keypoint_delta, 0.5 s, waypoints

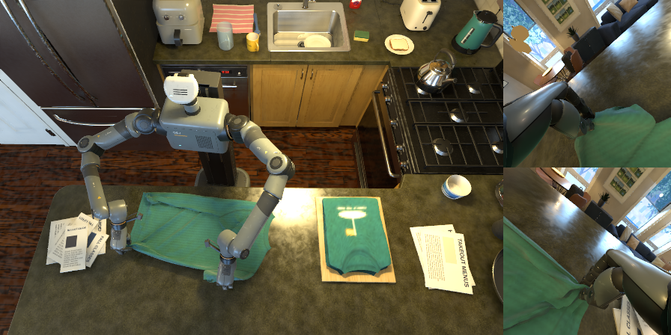R -583 1402 308, -1 100 -8, -15 -8 -99, 0, tips 16 34 124, 24 50 125, 6 51 124, -14 43 56. L -130 1334 157, -1 100 -8, 11 8 99, 0, tips 15 -37 123, 24 -50 125, 6 -50 124, -13 -47 121. Base. Camera 1459, -1 89 46, 100 1 0

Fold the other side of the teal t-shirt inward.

R502496514501499501501499501t507542478i498477488m500481488r500499501 L502479548501500501501500501t508459478i498525487m500511494r500500500 B500500500
